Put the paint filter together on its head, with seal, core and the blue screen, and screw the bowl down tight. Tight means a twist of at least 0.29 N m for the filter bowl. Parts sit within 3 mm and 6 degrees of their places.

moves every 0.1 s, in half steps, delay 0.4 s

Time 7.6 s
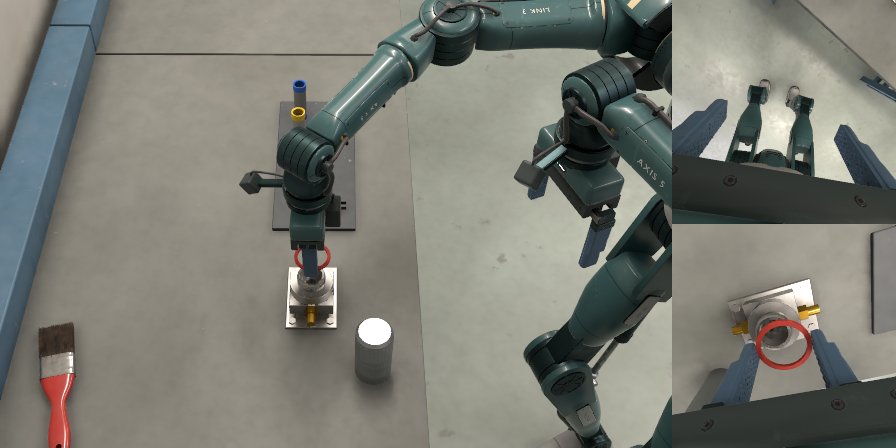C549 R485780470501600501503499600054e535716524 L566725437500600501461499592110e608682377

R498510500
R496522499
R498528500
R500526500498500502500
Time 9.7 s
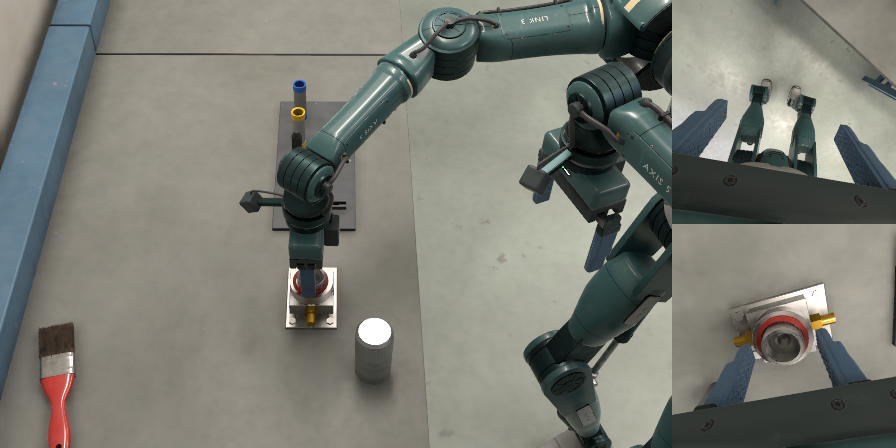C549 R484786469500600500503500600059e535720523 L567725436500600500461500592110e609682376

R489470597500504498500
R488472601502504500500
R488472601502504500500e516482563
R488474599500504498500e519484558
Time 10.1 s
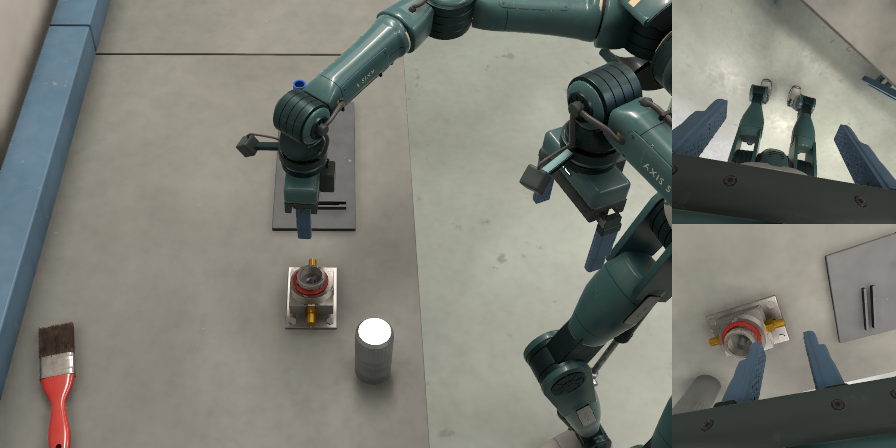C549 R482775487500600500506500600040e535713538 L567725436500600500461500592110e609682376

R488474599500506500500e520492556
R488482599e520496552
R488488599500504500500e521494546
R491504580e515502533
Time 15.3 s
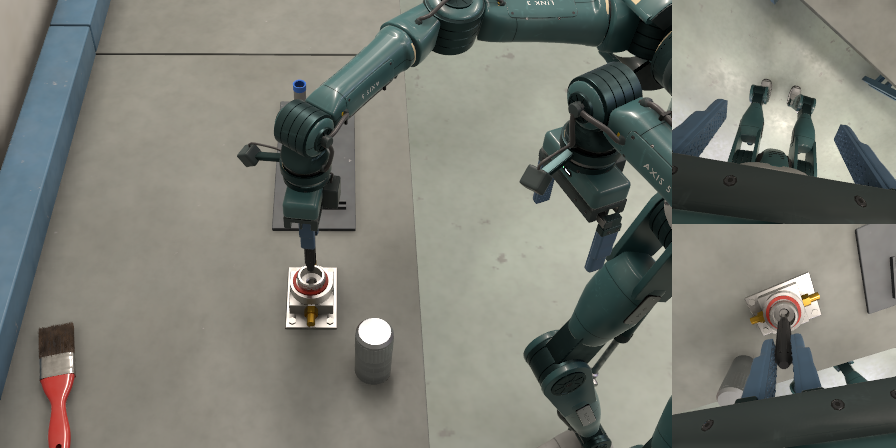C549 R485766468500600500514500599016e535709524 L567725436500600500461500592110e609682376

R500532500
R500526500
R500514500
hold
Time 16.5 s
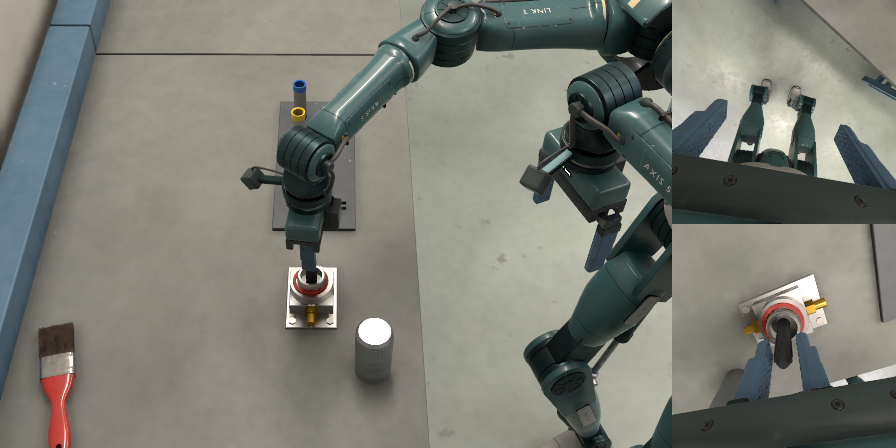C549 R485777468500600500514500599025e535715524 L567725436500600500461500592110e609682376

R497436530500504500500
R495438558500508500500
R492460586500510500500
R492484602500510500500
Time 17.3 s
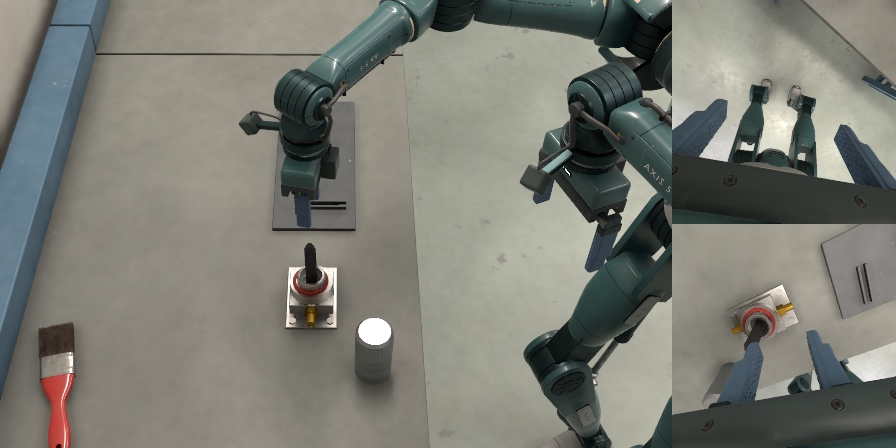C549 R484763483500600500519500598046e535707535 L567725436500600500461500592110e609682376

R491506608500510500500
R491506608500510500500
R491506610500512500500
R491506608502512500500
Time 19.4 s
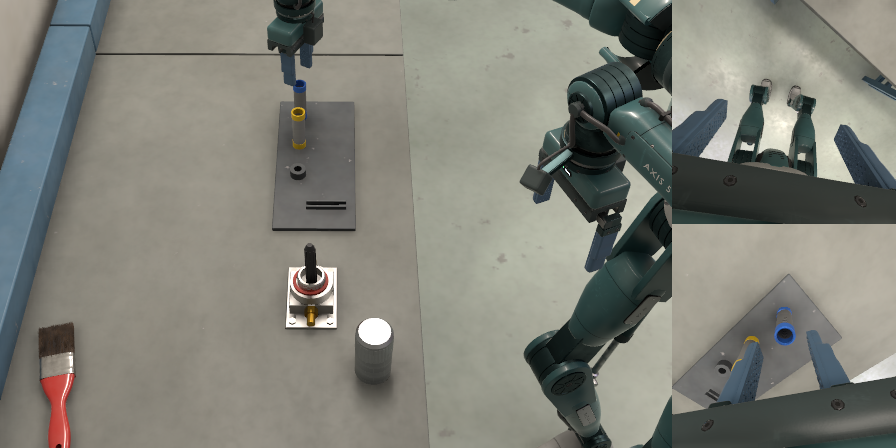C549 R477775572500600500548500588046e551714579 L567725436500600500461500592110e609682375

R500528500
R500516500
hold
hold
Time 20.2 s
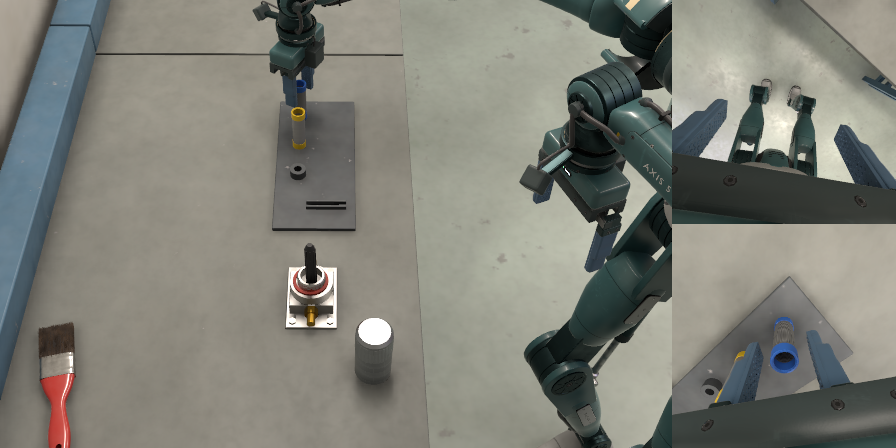C549 R477787572500600500548500588046e550718578 L567725436500600500461500592110e609682375

hold
hold
R500500500500500500496
hold
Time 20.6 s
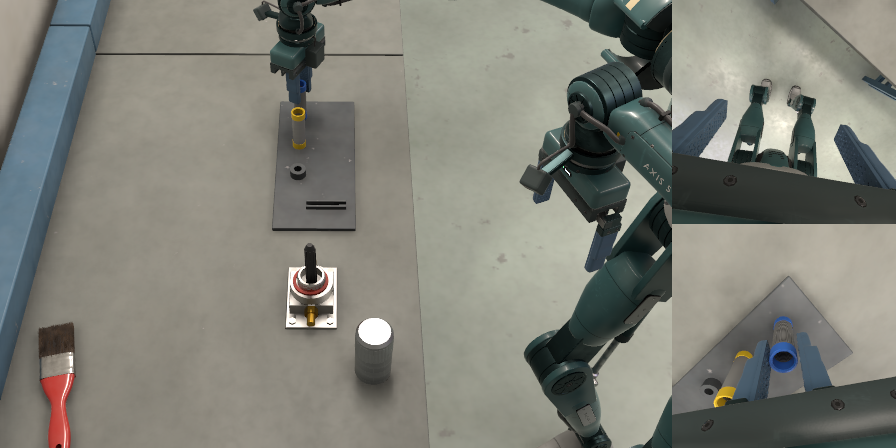C549 R477787572500600500548500588024e550718579 L567725436500600500461500592110e609682375

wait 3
R500474500
R500446498
R500420490
R500410476
R504416452
R505430430
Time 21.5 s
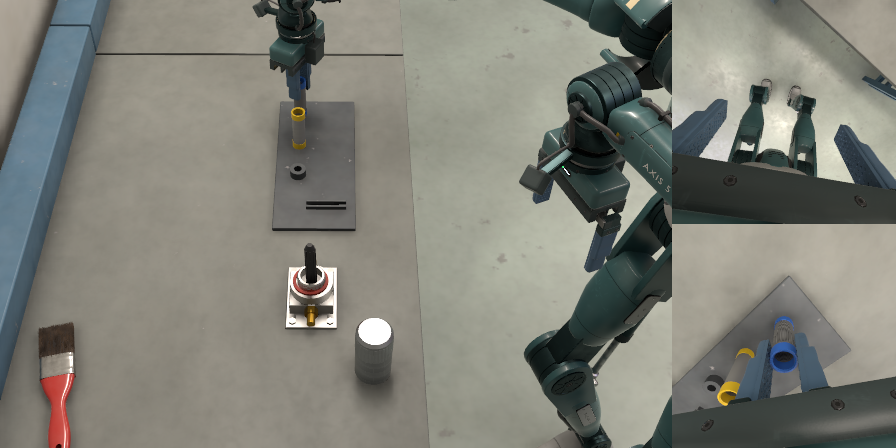C549 R477783572500600500548500588023e551717579 L567725436500600500461500592110e609682375

R506446412
R507464402e484478475
R508476400
R506480396
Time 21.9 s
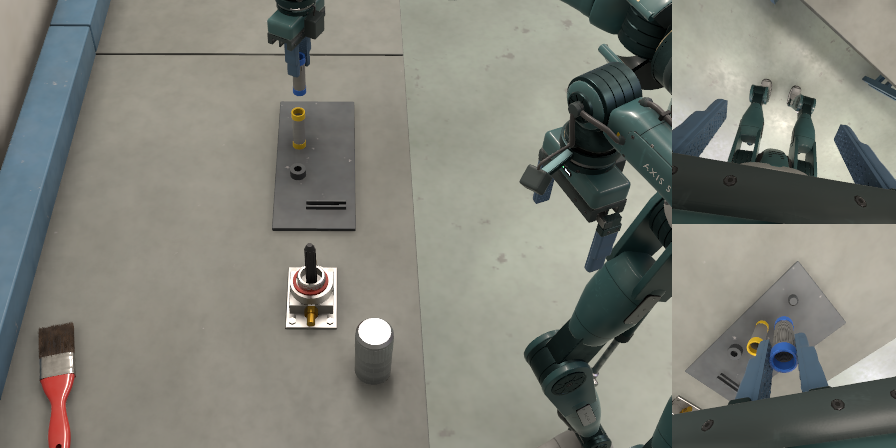C549 R478765565500600500548500588023e551711580 L567725436500600500461500592110e609682375

R506482396
R508482396
R508482396
R508482396
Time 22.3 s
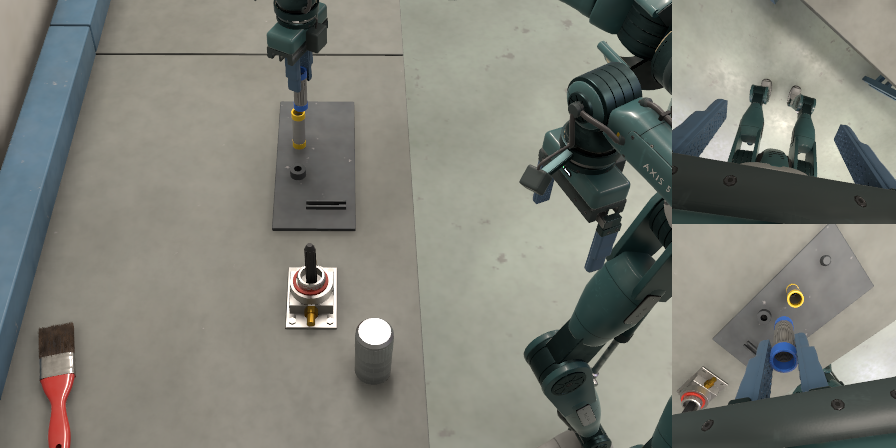C549 R479757543500600500548500588023e548707575 L567725436500600500461500592110e609682375

R506484396
R506482398e480480434
R508482398
R508482398
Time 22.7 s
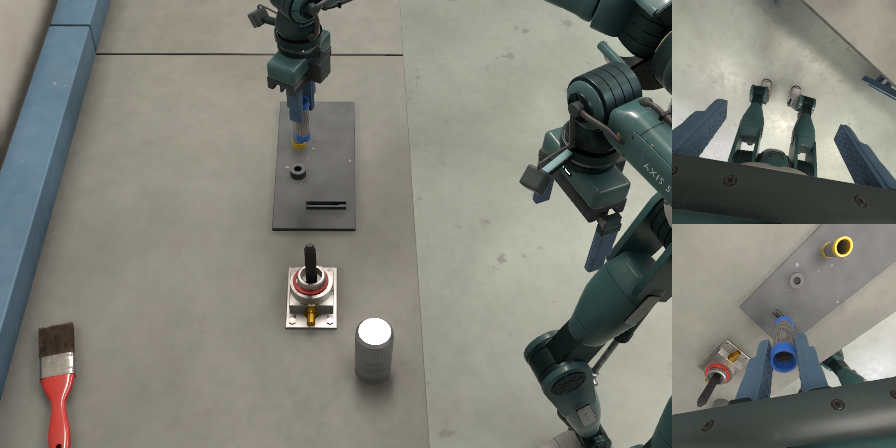C549 R481753520500600500548500588023e543705565 L567725436500600500461500592110e609682376

R508484396
R506488396
R506496398
R507504406
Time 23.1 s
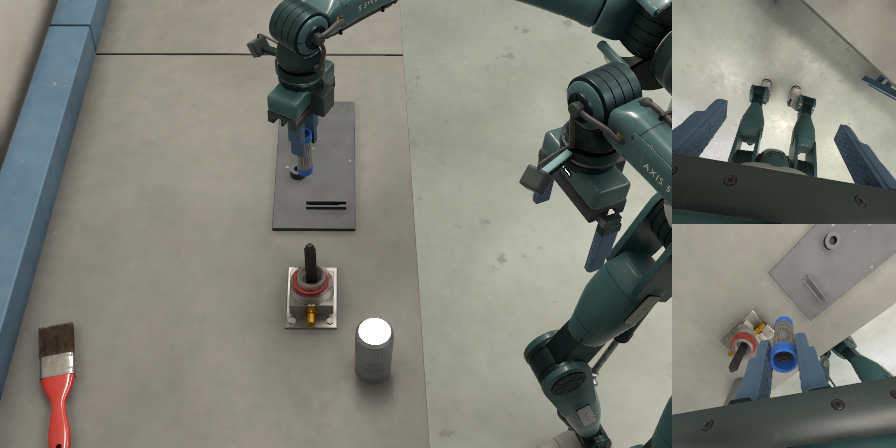C549 R483749497500600500548500588023e538701550 L567725436500600500461500592110e609682376

R504520438
R503530470
R500522490498500500500
hold
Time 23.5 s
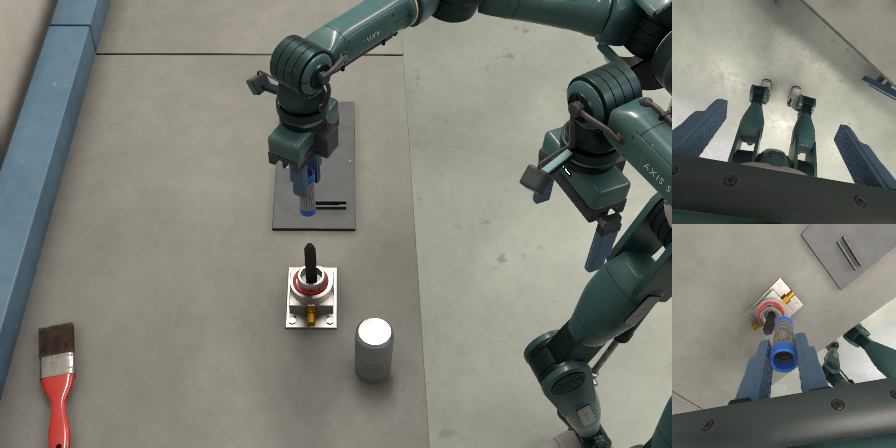C549 R484747475500600500548500588023e536700531 L567725436500600500461500592110e609682376

hold
hold
R502506502
R501514504
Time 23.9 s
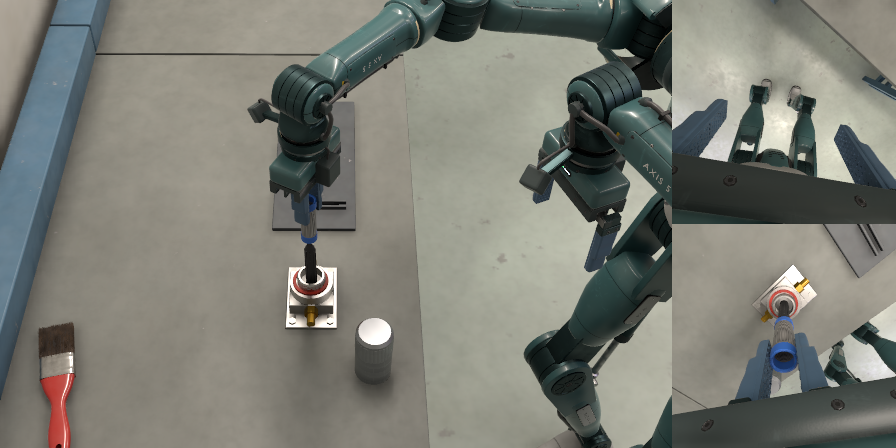C549 R485752468500600499548501588023e536703523 L567725436500600500461500592110e609682376

R499520504
R500524502
R500538500
R500552500
R500558500
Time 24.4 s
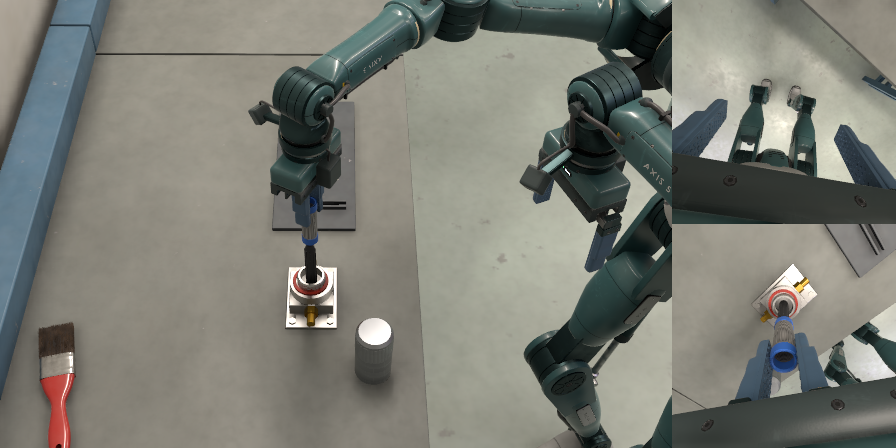C549 R485753469500600499548501588023e536703524 L567725436500600500461500592110e609682375

R500560500
R500560498
R500556498
R502542500
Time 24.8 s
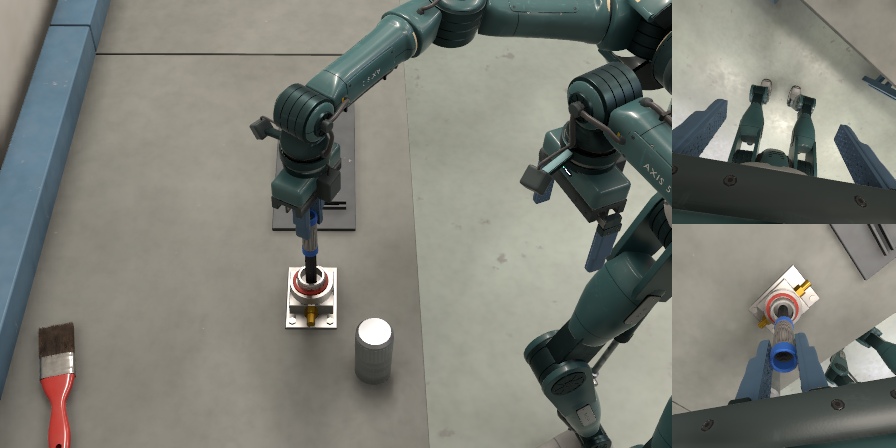C549 R485761469500600499548500588023e535707524 L567725436500600500461500592110e609682375

R502526500
R500514500
hold
hold
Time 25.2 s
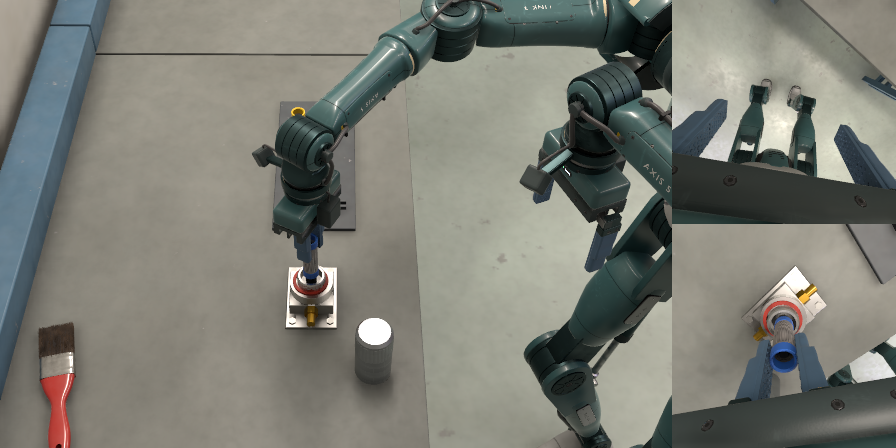C549 R485774469500600499548500588023e535713524 L567725436500600500461500592110e609682375

hold
R500500500
hold
hold
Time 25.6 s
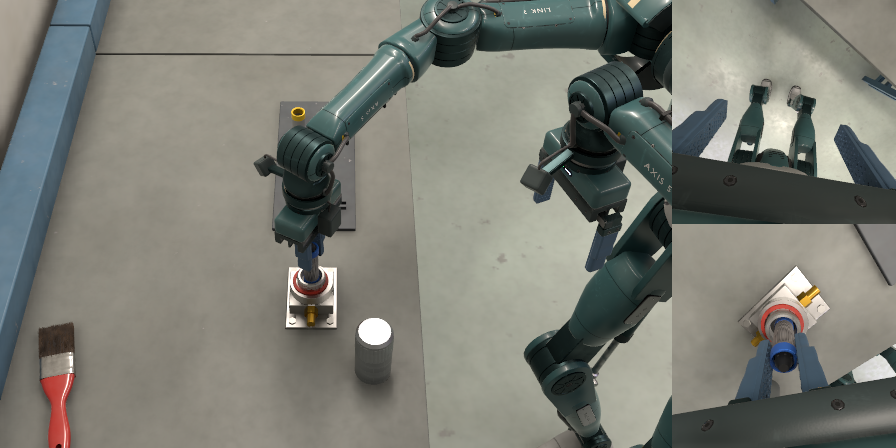C549 R485778469500600499548501588023e535715524 L567725436500600500461500592110e609682375

hold
R500500500500500500510
R500500500500500500509
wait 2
R498492500
R498470500
R505446493500496500540
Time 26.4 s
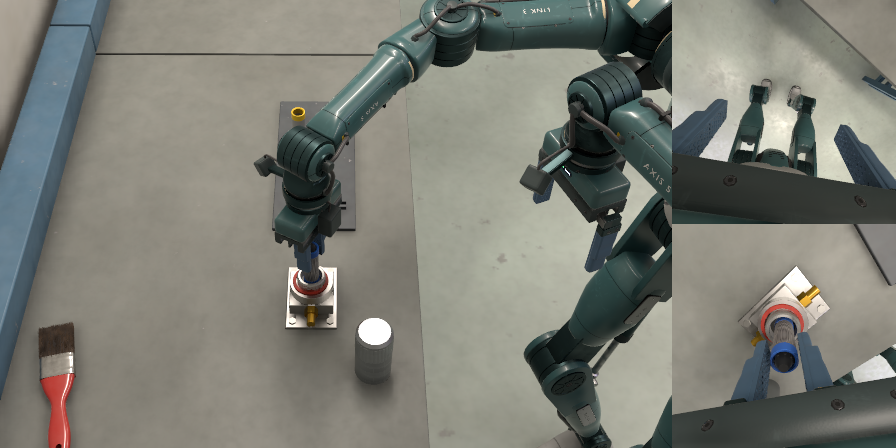C549 R485778469500600499548501588032e535715524 L567725436500600500461500592110e609682375

R518434477500486500540
R532440454500474500540
R549466435500466500500
R559490420500464500500
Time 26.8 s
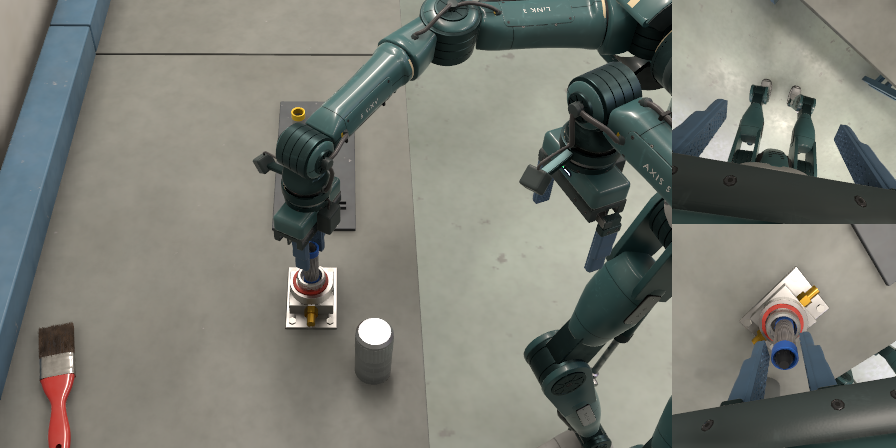C549 R484775469500600499548501588032e535714524 L567725436500600500461500592110e609682375

R562504417500462500500
R560512418500462500500
R555524424500466500500
R547534435500470500500
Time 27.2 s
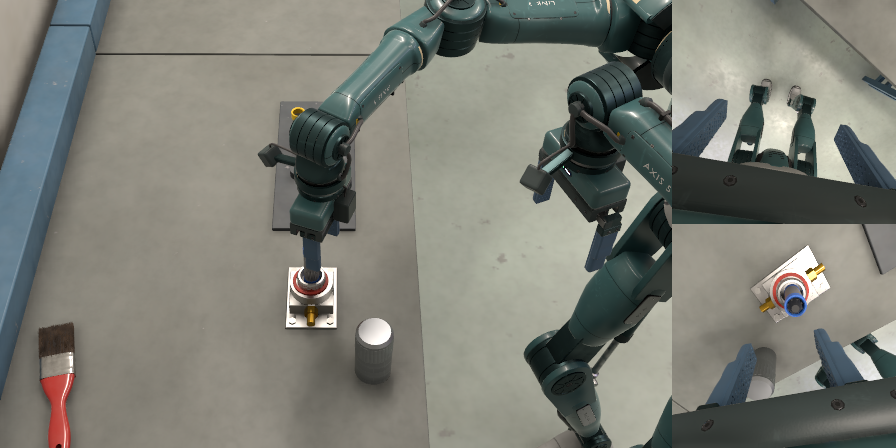C549 R491764460500600499532501595065e536708521 L567725436500600500461500592110e609682375

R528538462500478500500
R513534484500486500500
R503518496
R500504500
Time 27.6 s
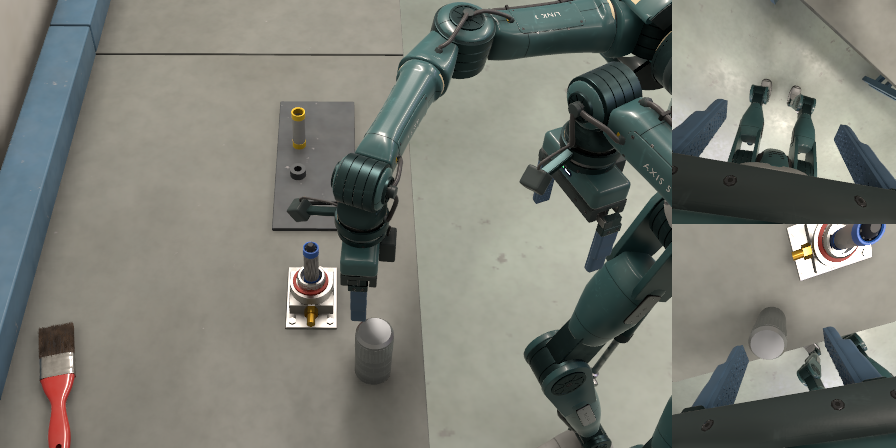C549 R505766442500600500505500600078e538709509 L567725436500600500461500592110e609682376

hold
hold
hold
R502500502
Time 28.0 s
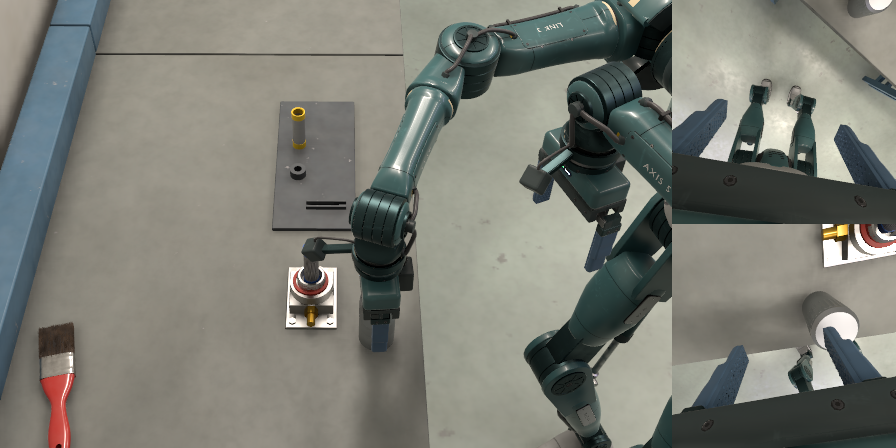C549 R508773436500600500493500600078e539713504 L567725436500600500461500592110e609682376

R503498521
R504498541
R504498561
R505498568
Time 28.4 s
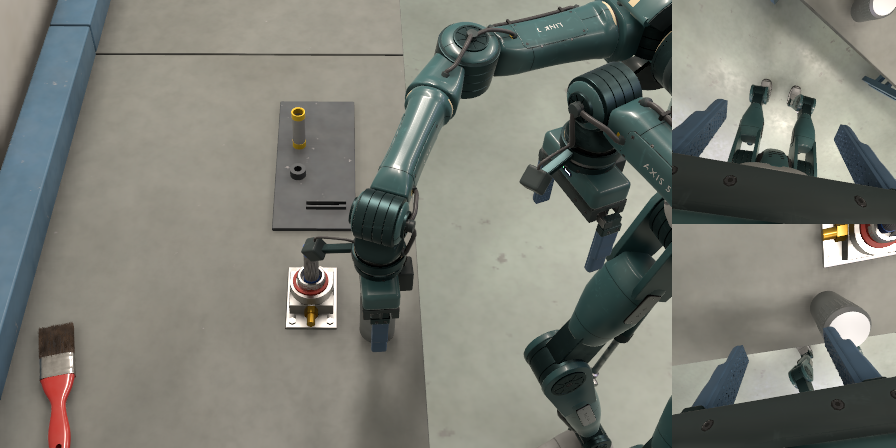C549 R508773436500600500493500600078e539713505 L567725436500600500461500592110e609682375

R505498558
R503500543
R502500523
hold
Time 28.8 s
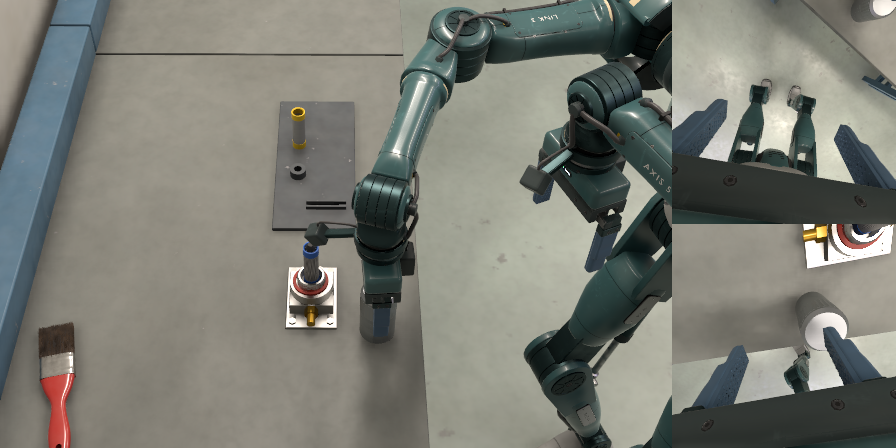C549 R509772444500600500493500600078e536712514 L567725436500600500461500592110e609682375

hold
hold
R500518500498500500500
R498538500
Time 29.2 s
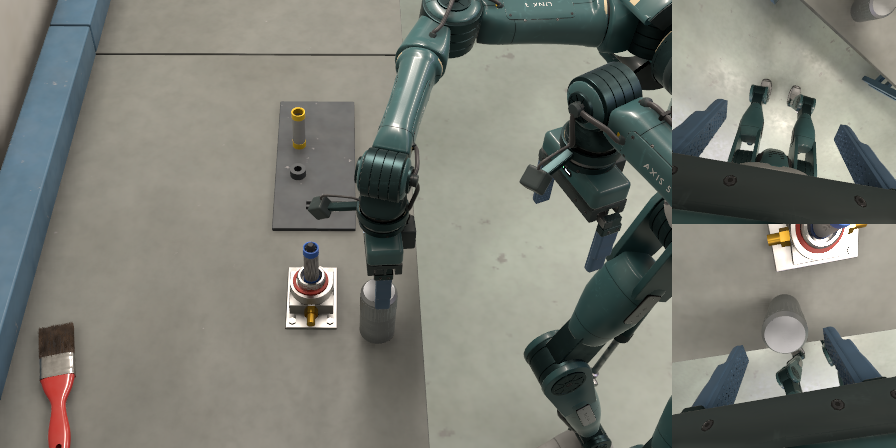C549 R510772454500600500493500600078e535711525 L567725436500600500461500592110e609682375

R500552500e499520494
R500554498e499520492
R500548498e501518496
R500538500e501518496
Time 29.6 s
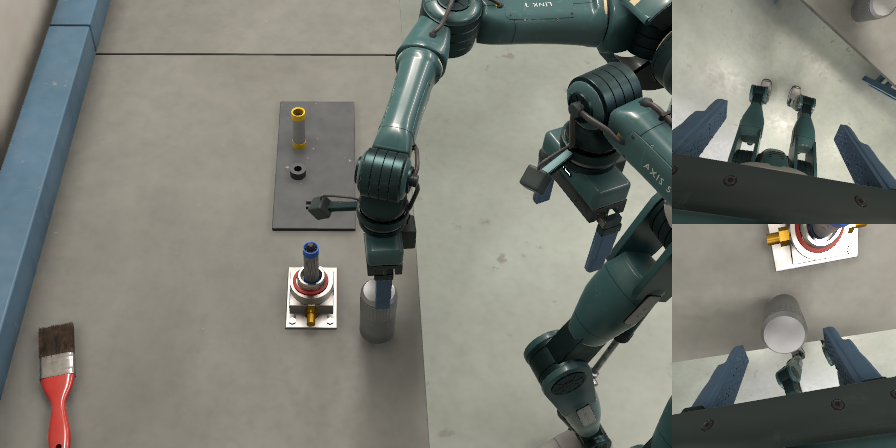C549 R510773454500600499493501600078e535712525 L567725436500600500461500592110e609682375

R500520500
hold
R500500500
R500500500500500500469
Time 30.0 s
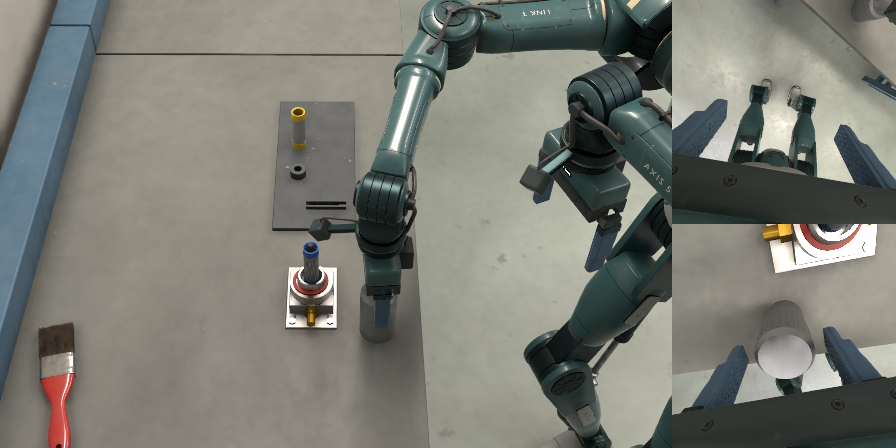C549 R510785454500600499493501600078e535716524 L567725436500600500461500592110e609682376

hold
hold
hold
hold
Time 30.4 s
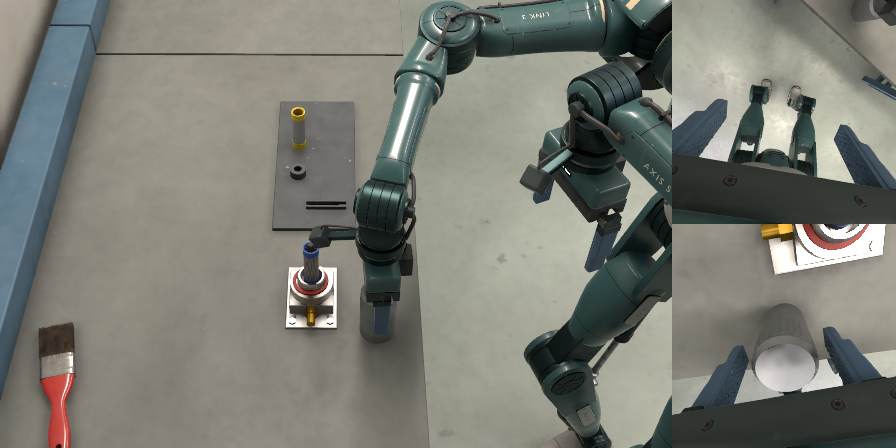C549 R510787454500600499493501600078e535718523 L567725436500600500461500592110e609682376

hold
R500500500500500500493
R500500500500500500504
hold
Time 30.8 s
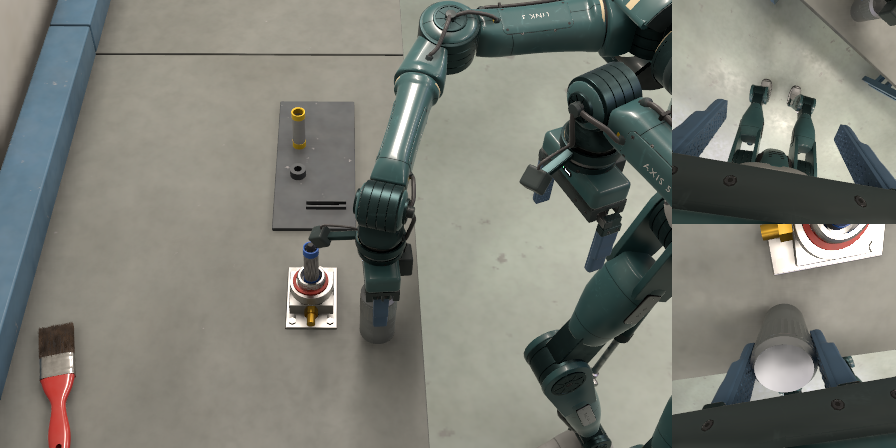C549 R510787454500600499493501600053e535718523 L567725436500600500461500592110e609682375

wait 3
R500474500500496500500
R500444502500492500500
R493414503500490500500
R487400508500486498500
R473396514500482498500
R460402522500482500500
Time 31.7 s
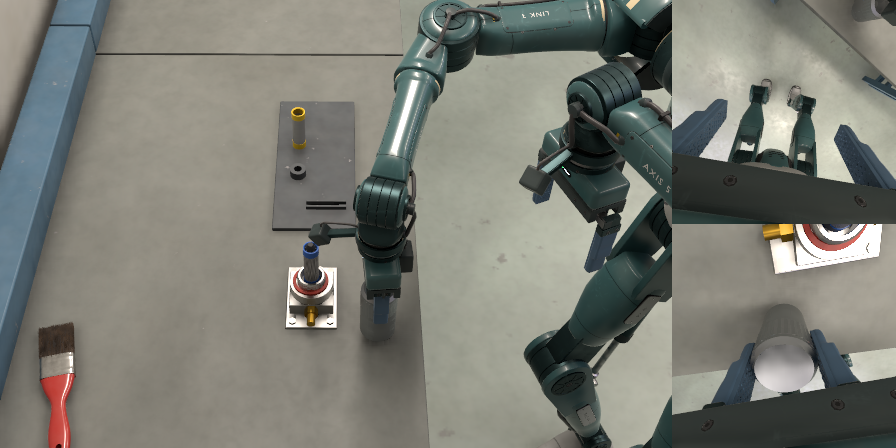C549 R510784454500600499491501600053e535717524 L567725436500600500461500592110e609682375

R444414532500482500500
R431430540502482500500
R422446542502484500500
R424464543500484500500
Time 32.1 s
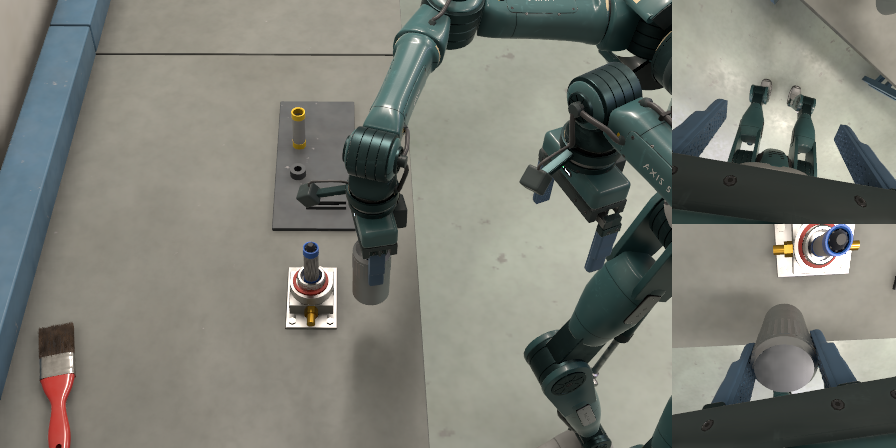C549 R506762456501600500480501598053e535708525 L567725436500600500461500592110e609682375

R447496530500488500500
R471520518500492500500
R489520506
hold
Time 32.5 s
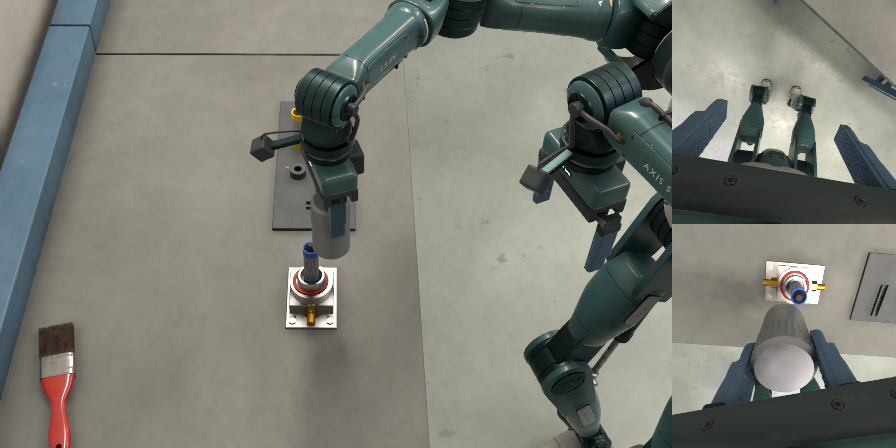C549 R491748465501600500467500595053e536702524 L567725436500600500461500592110e609682375

hold
hold
hold
R500520500
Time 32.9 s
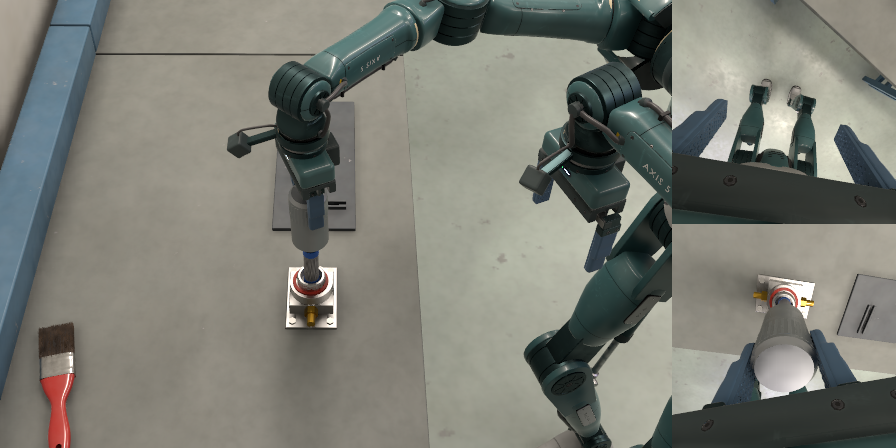C549 R485750469502600500462501593053e536703522 L567725436500600500461500592110e609682375

R500542500500500502500
R500558500
R500560500
R502560500
R502556500
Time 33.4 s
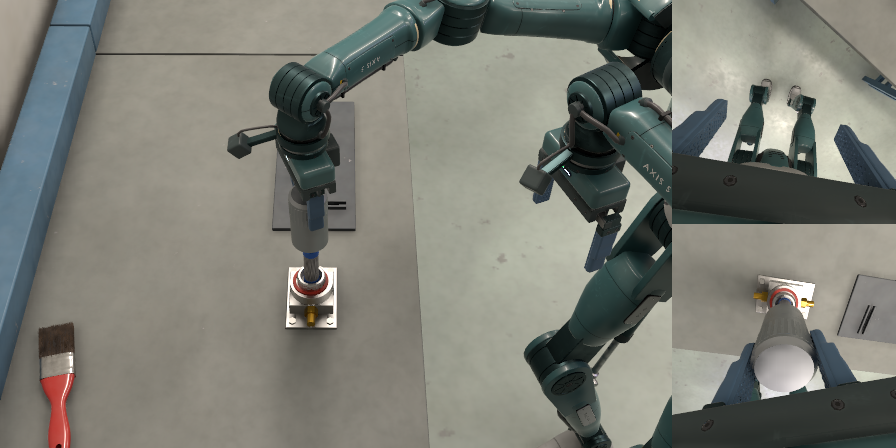C549 R485752468501600500463501593053e536704522 L567725436500600500461500592110e609682375

R500542500
R500528500
R500516500
R500512500
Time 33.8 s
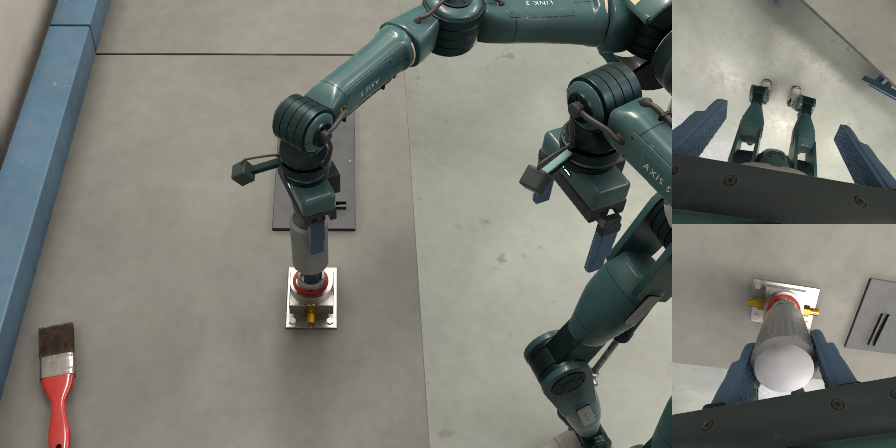C549 R485765468501600500462500593053e535710524 L567725436500600500461500592110e609682375

R500506500
hold
hold
R500502500500550500500
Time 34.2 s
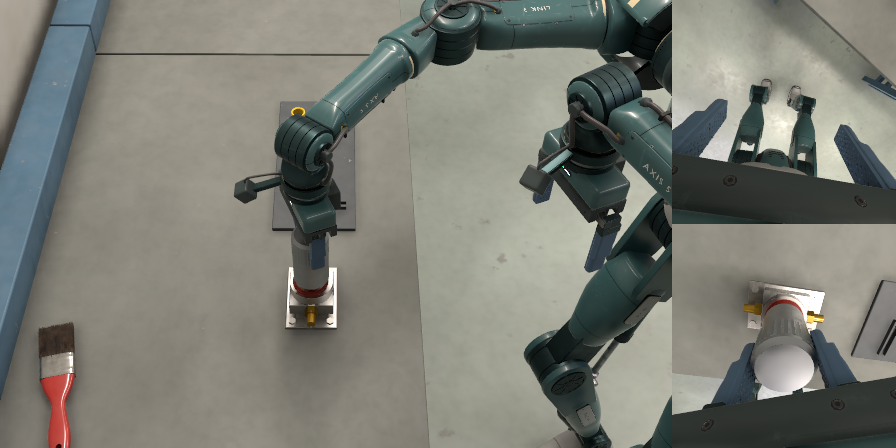C549 R485773468501600500462500593053e535714524 L567725436500600500461500592110e609682375

R500502500500600502500
R500502500502618502500e500494502
R500502500502618500500
R500502500502618500500
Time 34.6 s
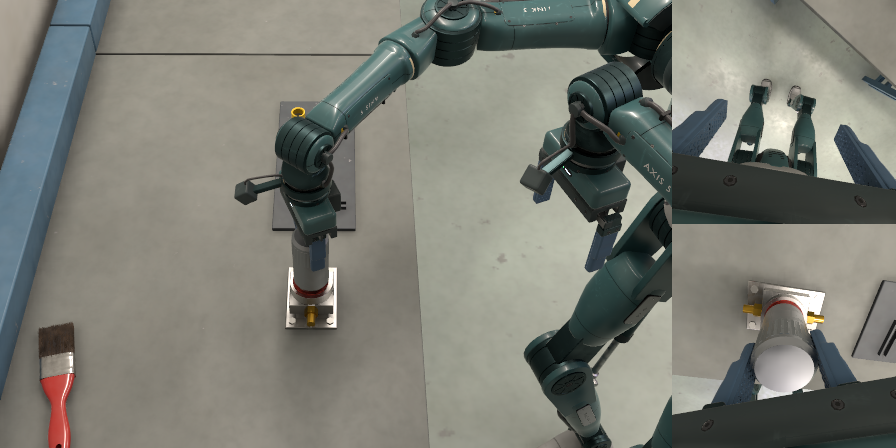C549 R485773468501600500467500594053e535714524 L567725436500600500461500592110e609682375

R500502500504618501500
R500502500504618499500
R500502500504620499500
R500502500504620499500e502490490
